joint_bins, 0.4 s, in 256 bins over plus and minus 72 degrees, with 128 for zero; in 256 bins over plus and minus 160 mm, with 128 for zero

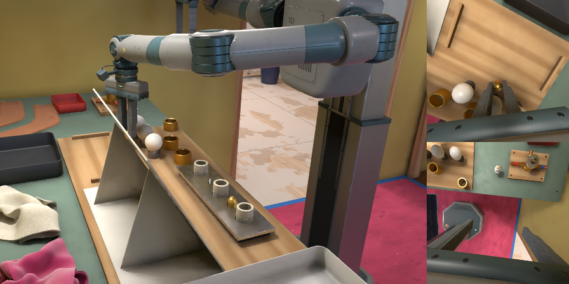R joints 61 87 -27 133 -67 115 -130, 335 -458 303, 0 0 -100, 0 -100 0, 128. L joints 87 -2 -96 69 89 -83 -72, 637 -118 70, 0 0 -100, 59 -81 0, 23. Torso joints 706. Base. Camera 895 1105 567, -37 -84 -39, -92 39 4

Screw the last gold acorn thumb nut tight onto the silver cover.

128 128 128 128 128 128 128 255 128 128 128 128 128 128 128 25 128 128 128 128
